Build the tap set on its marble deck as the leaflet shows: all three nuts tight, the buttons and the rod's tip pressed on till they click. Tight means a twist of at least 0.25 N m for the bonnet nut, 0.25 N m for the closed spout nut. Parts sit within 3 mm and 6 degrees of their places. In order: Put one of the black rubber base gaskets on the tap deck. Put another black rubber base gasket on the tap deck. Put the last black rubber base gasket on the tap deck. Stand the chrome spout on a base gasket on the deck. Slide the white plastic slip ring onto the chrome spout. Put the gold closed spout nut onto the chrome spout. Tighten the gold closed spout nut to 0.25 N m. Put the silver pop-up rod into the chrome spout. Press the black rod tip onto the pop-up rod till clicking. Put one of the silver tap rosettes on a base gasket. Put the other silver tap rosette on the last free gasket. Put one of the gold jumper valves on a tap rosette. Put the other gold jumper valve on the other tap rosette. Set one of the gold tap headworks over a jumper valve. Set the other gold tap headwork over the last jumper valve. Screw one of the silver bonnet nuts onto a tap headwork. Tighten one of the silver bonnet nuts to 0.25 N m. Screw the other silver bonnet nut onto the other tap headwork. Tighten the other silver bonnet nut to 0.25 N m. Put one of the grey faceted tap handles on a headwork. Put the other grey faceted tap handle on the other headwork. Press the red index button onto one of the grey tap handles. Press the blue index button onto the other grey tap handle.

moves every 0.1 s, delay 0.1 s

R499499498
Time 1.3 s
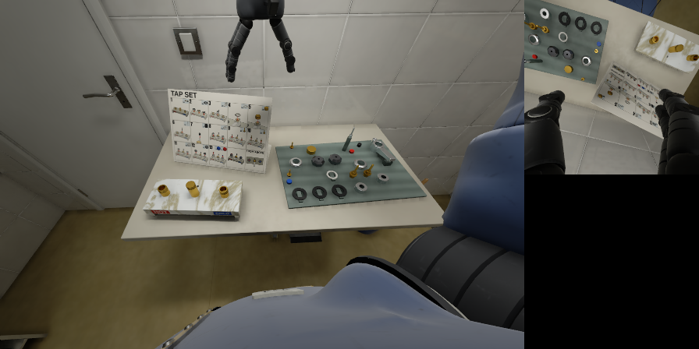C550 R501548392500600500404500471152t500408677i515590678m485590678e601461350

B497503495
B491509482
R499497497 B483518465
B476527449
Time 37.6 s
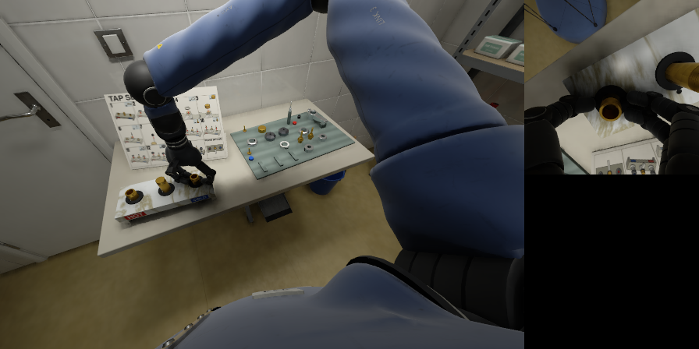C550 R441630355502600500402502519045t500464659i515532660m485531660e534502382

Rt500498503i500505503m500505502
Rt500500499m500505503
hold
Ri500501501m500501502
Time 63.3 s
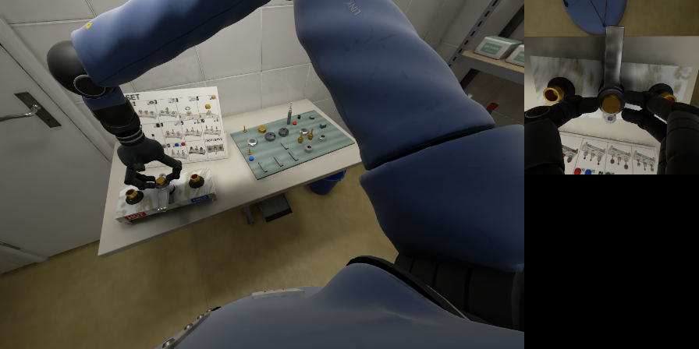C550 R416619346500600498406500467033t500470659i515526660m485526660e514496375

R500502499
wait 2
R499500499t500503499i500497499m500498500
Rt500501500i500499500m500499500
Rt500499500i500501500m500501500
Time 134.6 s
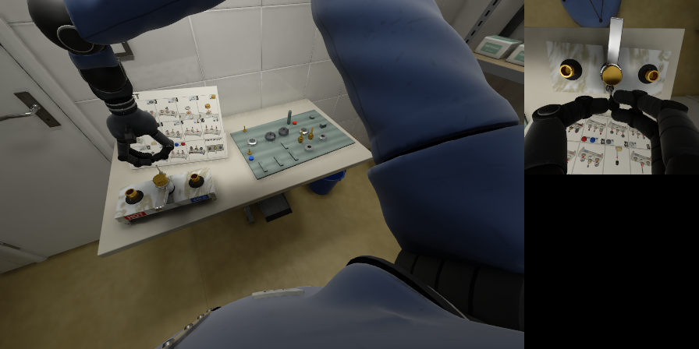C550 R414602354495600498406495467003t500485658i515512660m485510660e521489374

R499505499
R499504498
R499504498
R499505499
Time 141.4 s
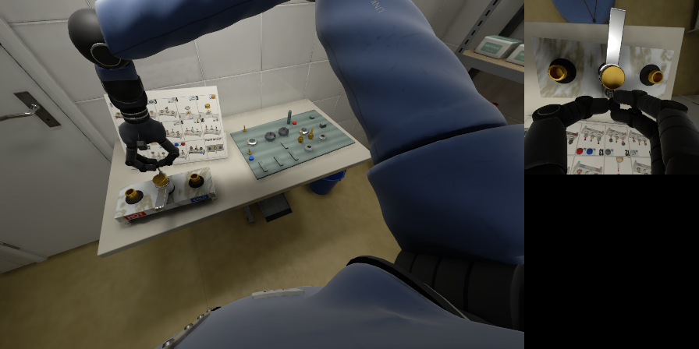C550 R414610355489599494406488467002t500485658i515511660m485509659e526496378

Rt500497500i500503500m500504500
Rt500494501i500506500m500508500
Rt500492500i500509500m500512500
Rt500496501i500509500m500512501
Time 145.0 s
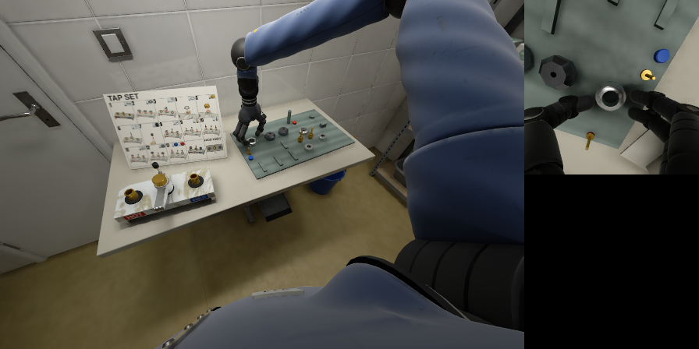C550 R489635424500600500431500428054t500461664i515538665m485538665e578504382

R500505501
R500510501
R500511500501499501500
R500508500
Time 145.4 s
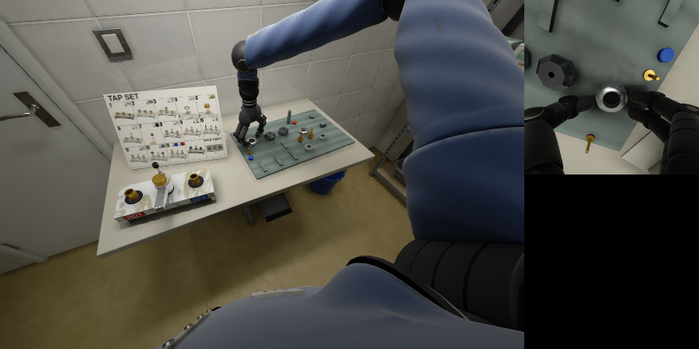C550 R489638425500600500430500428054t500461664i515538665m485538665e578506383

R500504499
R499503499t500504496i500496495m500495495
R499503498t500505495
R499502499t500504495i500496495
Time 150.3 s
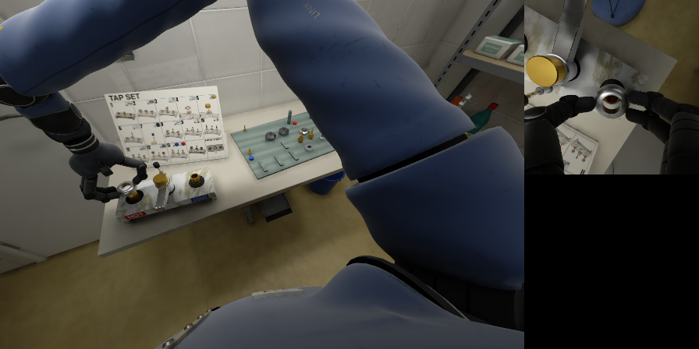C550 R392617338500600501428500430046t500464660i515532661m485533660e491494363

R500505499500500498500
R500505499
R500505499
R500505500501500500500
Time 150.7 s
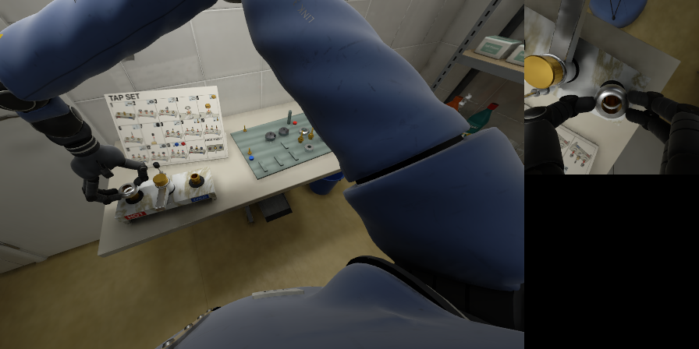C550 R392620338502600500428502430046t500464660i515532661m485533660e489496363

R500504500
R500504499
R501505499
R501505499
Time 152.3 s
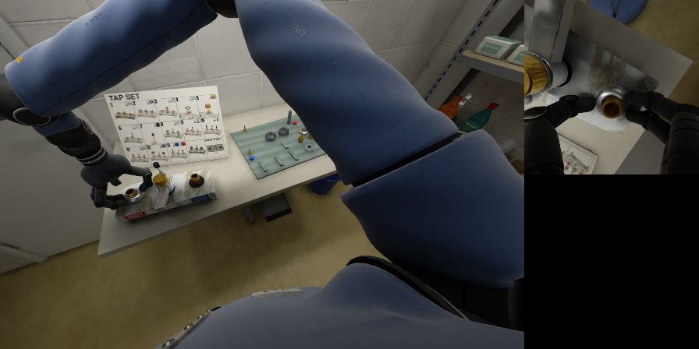C550 R392628338502600501428502430046t500464660i515532661m485533660e487501364

Rt500498503i500502500m500502501
Rt500497505i500503501m500503503
hold
hold
hold
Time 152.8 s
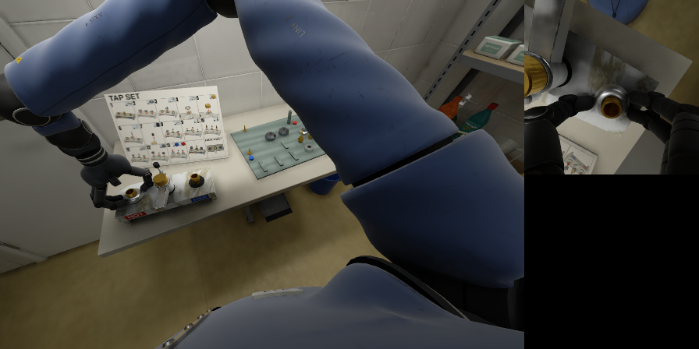C550 R392628338502600501428502430052t500461665i515535661m485536663e487501364

hold
R500494500
R500486500t500498501e503491498
R500480499t500501498i500503503m500501501e504488497
R500478499i500502503e504488497
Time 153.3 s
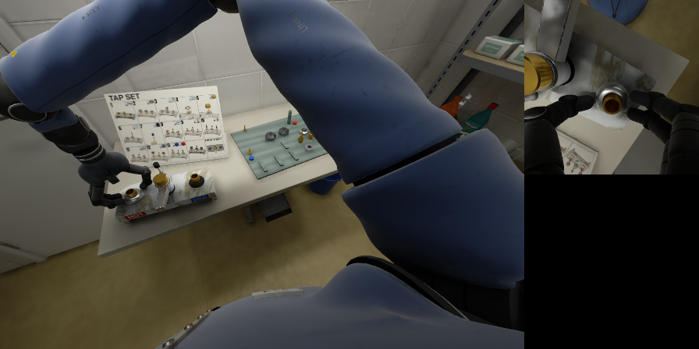C550 R392624338502600501428502430053t500460665i515535661m485536663e487499364

R503474501e508486498
R507467505e514481498
R515459509t500500499e522476500
R522453513t500499501i500501502m500501502e530472501
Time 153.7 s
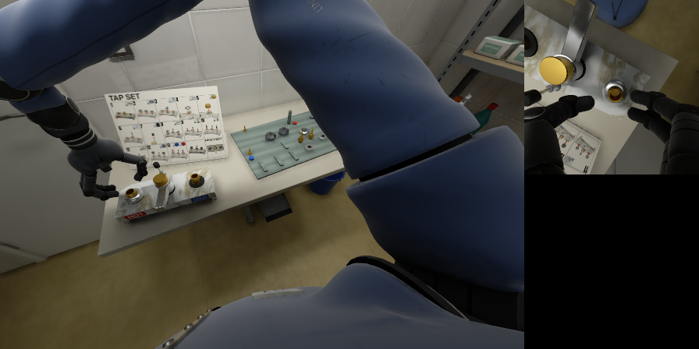C550 R394613339501600501428502430053t500462663i515537664m485537664e491492362

R534461522t500499501i500501501e541476507
R546480530500501499500t500499501e549488515
R553493536e554495519
R555498537500502499500e556498519
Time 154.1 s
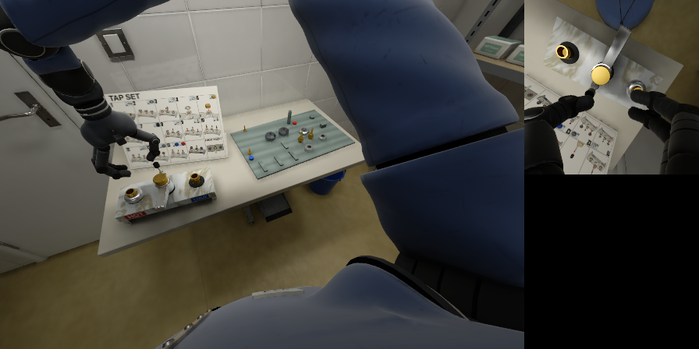C549 R409600350501600502428502431055t500461664i515538665m485538665e507482366

R555501536500502500500e555501517
R554504534500502499500e554503515
R553507534500502499500e552506513
R552510534500503499500e550509512
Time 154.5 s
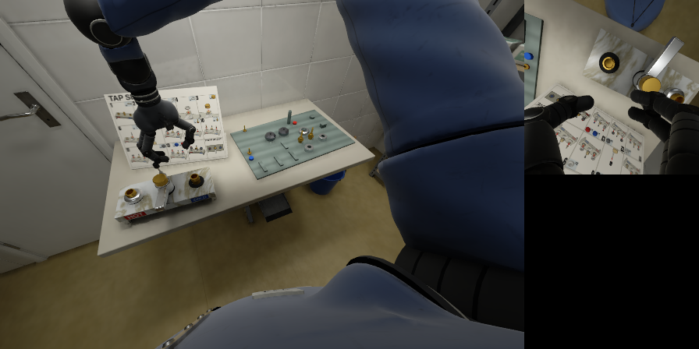C550 R432601365501600501426501433055t500461664i515538665m485538665e531482372

R553512535500503499500e551509510
R553512535500503499500e551509508
R553512535500503500500e551511506
R552512534500503500500e549511504
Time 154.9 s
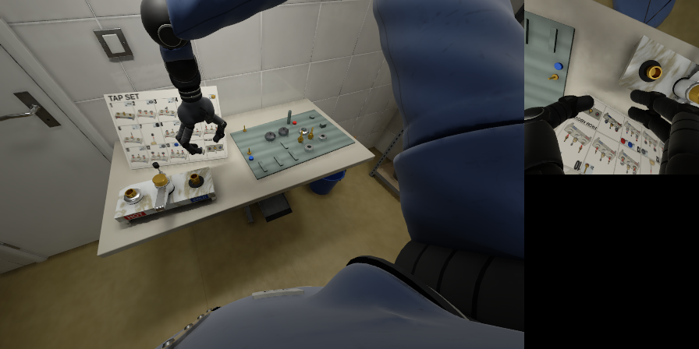C550 R454607379501600500423501436055t500461664i515538665m485538665e553485376

R552512534501503499500e547511502
R552512534501503499500e546512500
R553512535501504499500e546513499
R553512534500504500500e545513497
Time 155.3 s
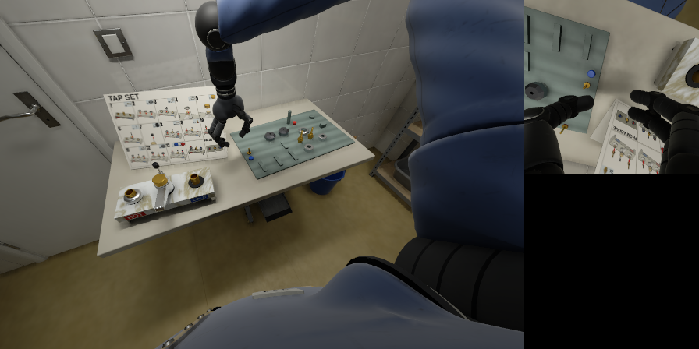C550 R476612394501600500421501439055t500461664i515538665m485538665e574490377

R553511534500503500500e543513496
R554511535501503500500e540514495
R553511535501503499500e537512494
R553512534501503499500e535513494
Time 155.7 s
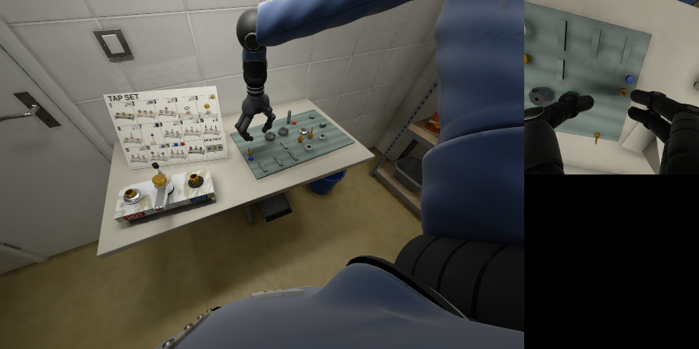C550 R498618409500600500418500443055t500461664i515538665m485538665e592495375

R553512534e533514494
R553512534501502500500e530513493
R553512534500503500500
R553511534
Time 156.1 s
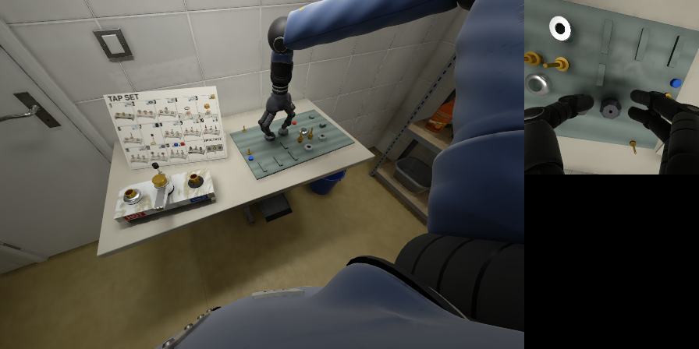C550 R521623424500600499416499446055t500461664i515538665m485538665e606500372

R553511535501502499500e522514495
R553512534e517511496
R547512531501501499500e515516498
R541513527e517526500
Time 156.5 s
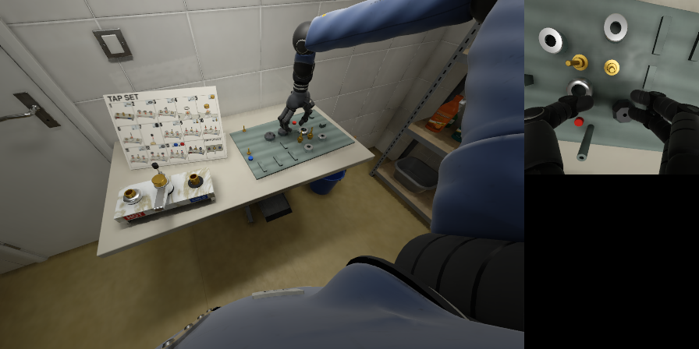C550 R543629438500600499415499448055t500461664i515538665m485538665e616505369

R531512520e512525502
R522510513e506515502
R511506507
hold
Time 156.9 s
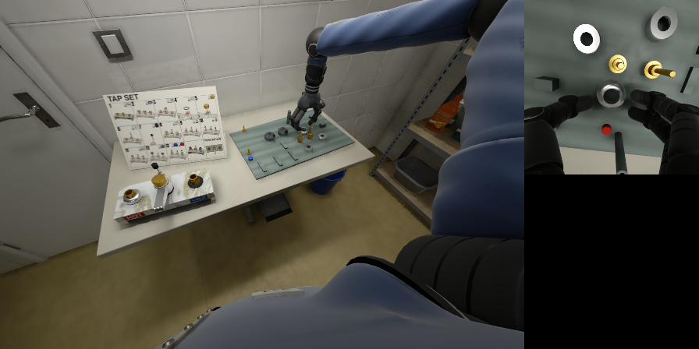C550 R555634446500600499415499448055t500461664i515538665m485538665e621512369

hold
hold
hold
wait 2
R498498498
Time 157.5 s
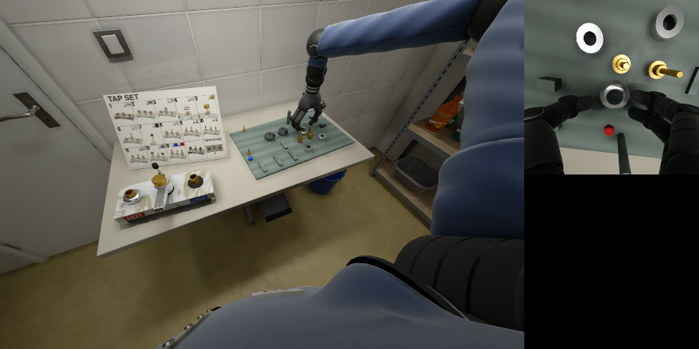C550 R556635447500600500415500448055t500461664i515538665m485538665e622513369

hold
hold
hold
R498504498
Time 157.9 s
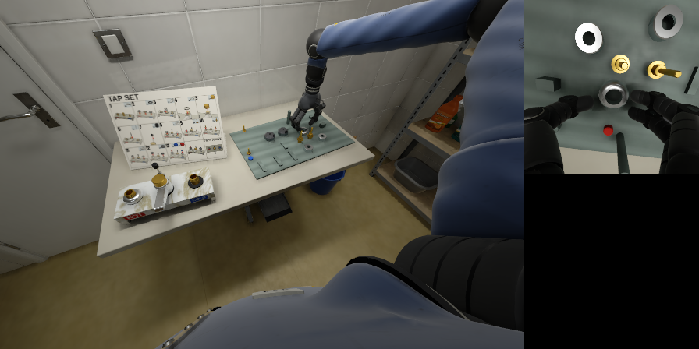C550 R555635447500600500415500448055t500461664i515538665m485538665e622513369

R497510497501501500500
R498513497
R499510498
R500506499
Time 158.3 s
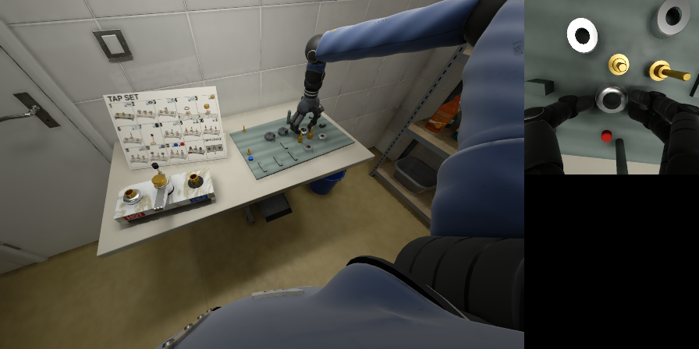C550 R555639446500600500414500449055t500461664i515538665m485538665e622515370

R499504499t500502498i500496495m500496495
R499503499t500505495i500495495m500495495
R499502499i500495496
Rt500502498i500496498m500496498
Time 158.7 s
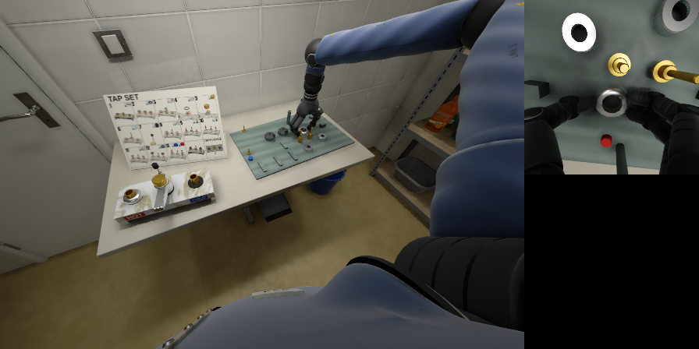C550 R555642446500600500414500449047t500464661i515534661m485534661e622517370

R500499499t500497503i500501500m500501500
Rt500499504i500499500m500499500
Rt500501503
R499498499t500503500i500497499m500497499
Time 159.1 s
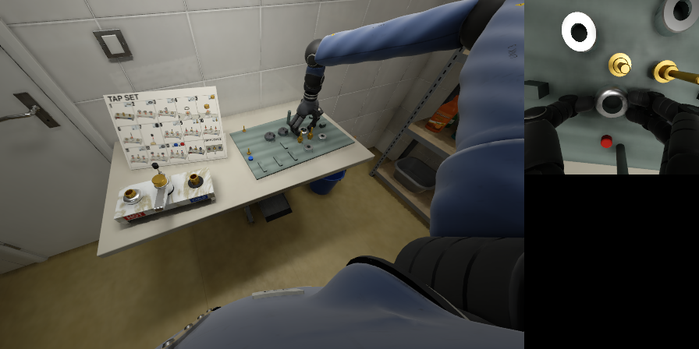C550 R555642446500600500414500449048t500462663i515534660m485533661e622517370

R499496499t500505496
R499494499
R499489498t500504496i500496499
R496479495m500497499e498491498
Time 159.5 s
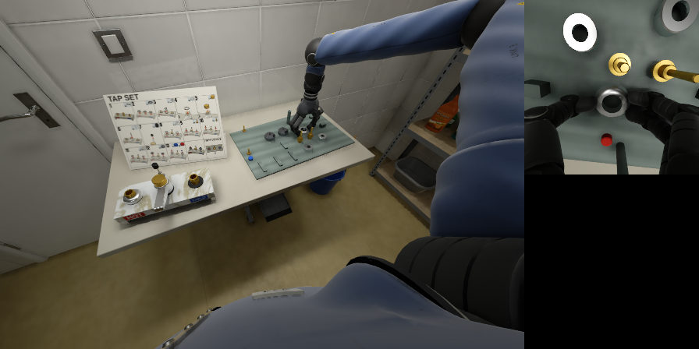C550 R555641446500600500414500449046t500465661i515533660m485533660e622516370

R489470491t500504498i500495499m500496499e497486497
R473473479500499500500t500505498e495488499
R458483466499498500500e490491503
R449490459499497500500e484494507
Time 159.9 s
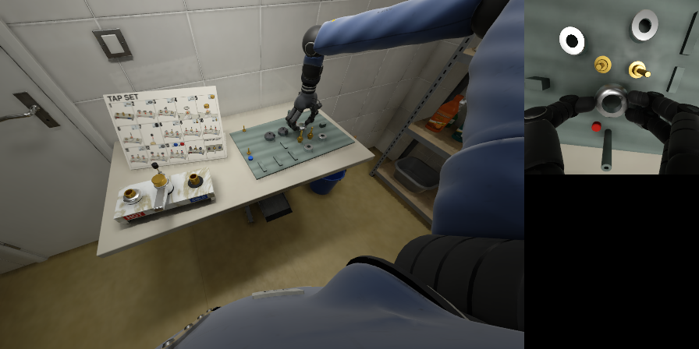C550 R547631440500600501415500448046t500464660i515533661m485533660e622511368

R446491458500496500500e481494508
R445491456500495500500e479494509
R446491456499494500500e476494510
R445490456499494501500e473492510
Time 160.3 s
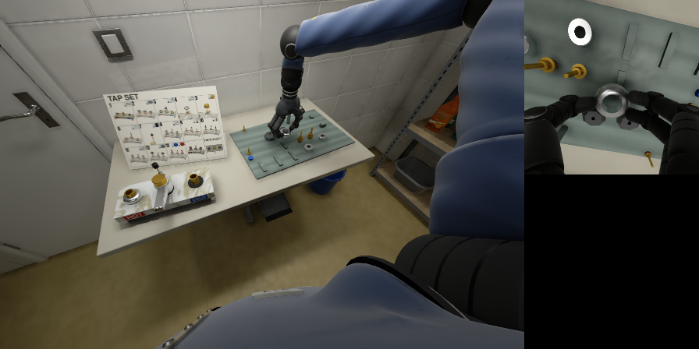C550 R525628423501600501418501443046t500464660i515533661m485533660e615507371

R445491456499493501500
R444490455499492501500
R445491456499492500500e462494512
R446491457499492500500e461490510
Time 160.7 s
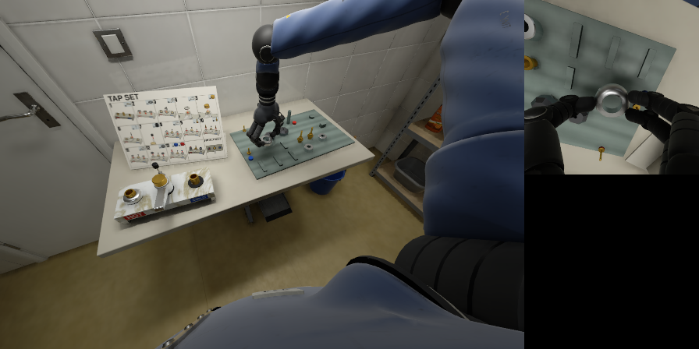C550 R503625405500600501424501435046t500464660i515533661m485533660e602503375

R445490456499492501500e458491509
R445491455499492501500e456493509
R445491455499492501500e453494508
R446491456499493500500e452495507
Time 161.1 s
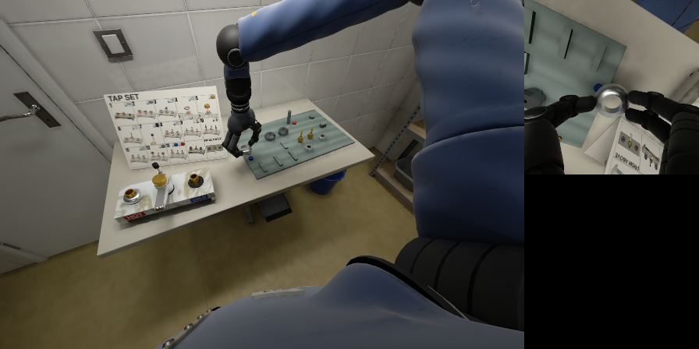C550 R481622387500600501432501426046t500464660i515533661m485533660e583498379

R446490457499494500500e450496505
R445490456500494501500e447495502
R447492456500495501500e447495500
R451494459e450497499
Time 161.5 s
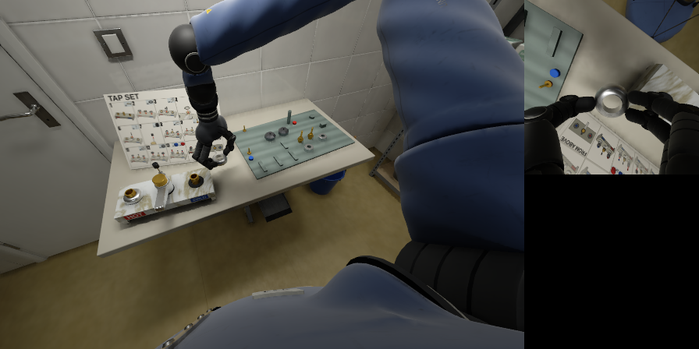C550 R459618370500600501439501421046t500464660i515533661m485533660e561495381

R456495464499498501500e456500498
R468497474
R478498481
R488499490
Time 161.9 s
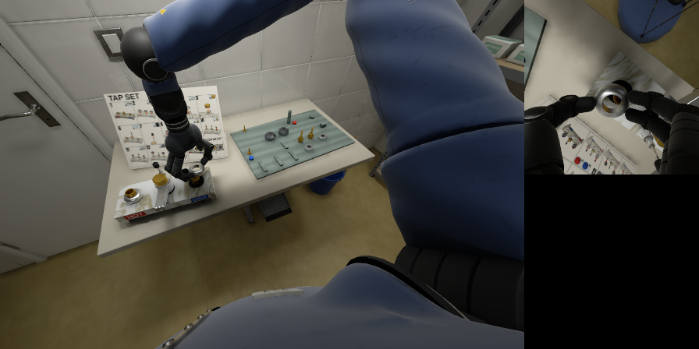C550 R443617357500600501441501419046t500464660i515533661m485533660e542493380

hold
hold
hold
hold
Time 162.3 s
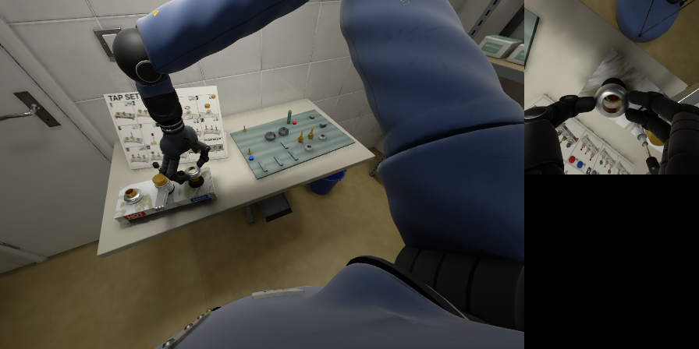C550 R441617355500600500441500419046t500464660i515533661m485533660e539494379

hold
R499501498500500499500
R499503497500500498500
R499505497
R499505497501500498500
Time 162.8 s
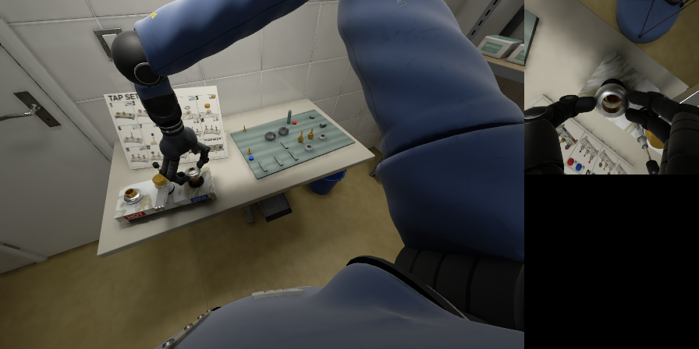C550 R441618355501600500441501419046t500464660i515533661m485533660e538494379

R499504498
R499504498i500495498
R500505498
R500505498
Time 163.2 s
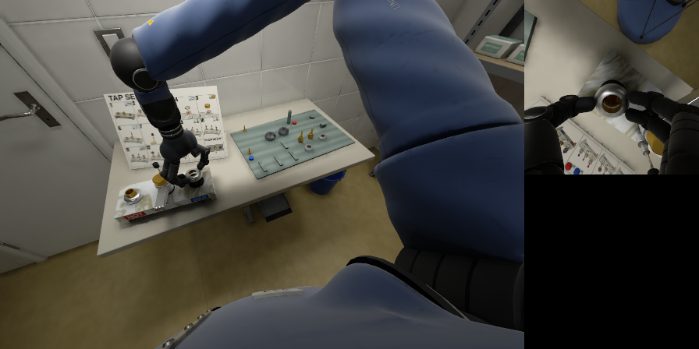C550 R441620355502600501441502419046t500464660i515533661m485533660e535495380

R499505499
R499505499
R499505499
R500504499
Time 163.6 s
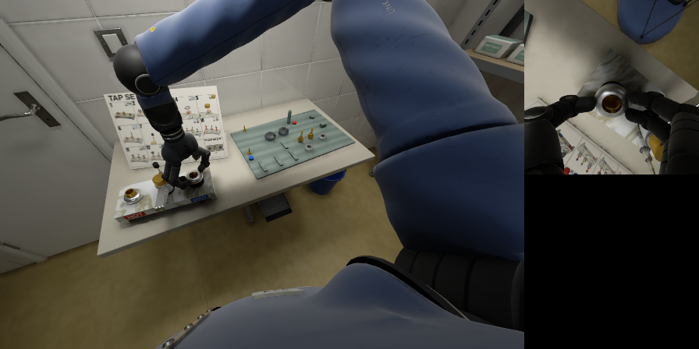C550 R441623355503600501441502419046t500464660i515533661m485533660e535497380

R500504499
R500505498
R499505498
R499505499e498503501
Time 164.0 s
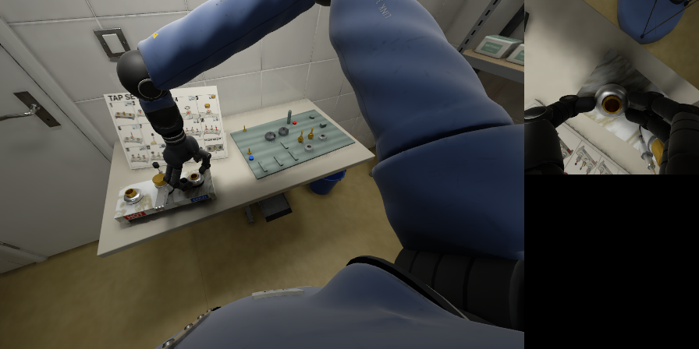C550 R441625354503600501441502419046t500464660i515533661m485533660e534499381

R499504499
R499503499
R500501499
hold
